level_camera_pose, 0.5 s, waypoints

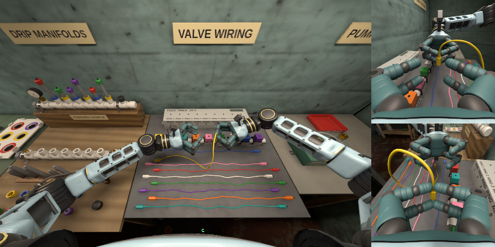R 126 450 303, -90 41 -16, -17 0 98, 0, tips 19 -8 108, 19 9 109, -19 6 109, -19 -6 109. L 64 430 308, 98 0 21, 21 0 -98, 38, tips 19 27 112, 19 -27 112, -19 -27 112, -19 27 112. Base. Head 0 49. Camera 592, 0 75 66, 100 0 0
R531612326410541484483500598000t500500500i500500500m500500500r500500500 L516607327598500521521500402038t500500500i500500500m500500500r500500500 B500500500 E500500

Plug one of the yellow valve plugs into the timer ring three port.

R529612326409537484483500599000t500502499i500496497m500497497r500504497 L517607327598500521521500402038 E496501
